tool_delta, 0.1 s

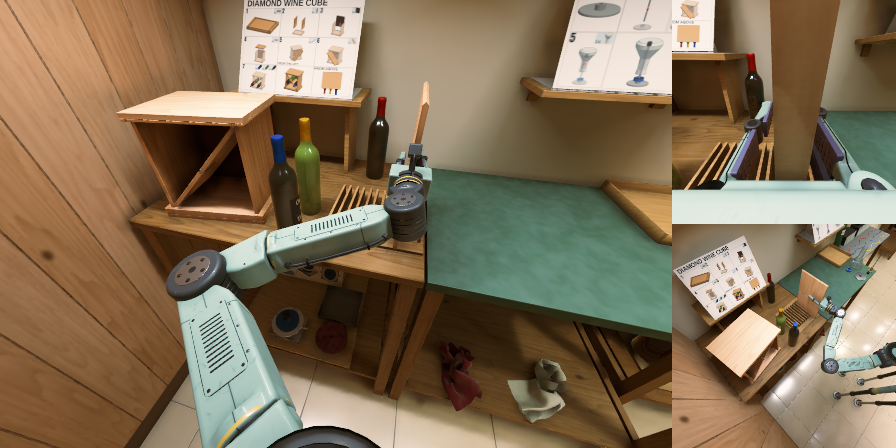R 186 268 592, 26 0 96, 96 0 -26, 28. Base. Camera 507, 0 63 78, 100 0 0

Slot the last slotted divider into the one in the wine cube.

R499500504500500500500 B500500500
